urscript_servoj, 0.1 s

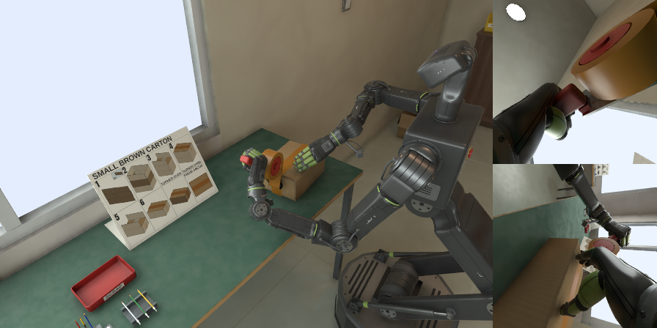R joints 83 22 -96 120 27 -54 12, 446 85 115, 72 4 -70, -1 100 5, 96, tips 11 -8 123, 21 107 124, 4 103 125, -12 103 121, -28 102 104. L joints 24 15 26 85 129 -64 -143, 566 324 264, 93 -21 32, 37 62 -69, 0, tips 5 -52 102, 19 -33 73, 6 -33 73, -9 -28 72, -19 -30 73. Torso joints 320. Base. Camera -88 1114 942, 52 -63 -58, -80 -60 -6
servoj([1.4499, 0.3882, -1.6676, 2.0882, 0.4775, -0.9466, 0.2139]) # right
rq_move(0) # right
set_thumb([0.011, -0.008, 0.123]) # right
set_index([0.021, 0.107, 0.124]) # right
set_middle([0.004, 0.103, 0.125]) # right
set_ring([-0.012, 0.103, 0.121]) # right
set_little([-0.028, 0.102, 0.104]) # right
servoj([0.4150, 0.2535, 0.4471, 1.4883, 2.2472, -1.1174, -2.4976]) # left
rq_move(255) # left
set_thumb([0.005, -0.052, 0.102]) # left
set_index([0.019, -0.033, 0.073]) # left
set_middle([0.006, -0.033, 0.073]) # left
set_ring([-0.009, -0.028, 0.072]) # left
set_little([-0.019, -0.030, 0.073]) # left
set_torso([0.320])
set_base([0.000, 0.000, 0.0000])

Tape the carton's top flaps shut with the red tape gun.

servoj([1.4347, 0.3933, -1.6738, 2.0790, 0.4692, -0.9294, 0.2165]) # right
rq_move(1) # right
set_thumb([0.022, -0.006, 0.124]) # right
set_index([0.025, 0.111, 0.121]) # right
set_middle([0.004, 0.102, 0.125]) # right
servoj([0.4126, 0.2676, 0.4193, 1.5326, 2.2115, -1.0890, -2.4736]) # left
set_thumb([0.013, -0.070, 0.088]) # left
set_index([0.019, -0.034, 0.069]) # left
set_middle([0.006, -0.032, 0.070]) # left
set_ring([-0.009, -0.028, 0.068]) # left
set_little([-0.016, -0.029, 0.067]) # left
set_base([0.000, 0.000, 0.0001])
